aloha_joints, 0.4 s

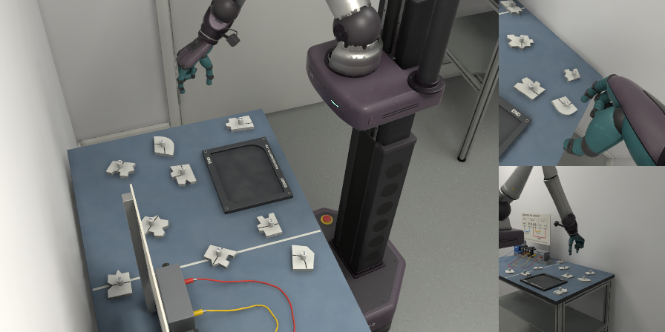R joints 78 43 33 118 65 12 -119, 402 -242 220, 0 7 -100, 100 3 0, 44, tips 15 6 125, 15 86 125, 6 43 74, -10 40 66, -21 39 60. Torso joints 905. Camera 854 1058 1378, -29 -61 -74, -90 43 0
[1.355, 0.757, 0.568, 2.062, 1.132, 0.210, -2.081, 0.46, 0.015, 0.006, 0.125, 0.015, 0.086, 0.125, 0.006, 0.043, 0.074, -0.010, 0.040, 0.066, -0.021, 0.039, 0.060, 0.905]

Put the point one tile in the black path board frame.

[1.045, 0.901, 0.518, 1.914, 1.106, 0.267, -1.847, 0.21, 0.015, 0.024, 0.124, 0.015, 0.073, 0.125, 0.006, 0.043, 0.074, -0.010, 0.040, 0.066, -0.021, 0.039, 0.060, 0.905]
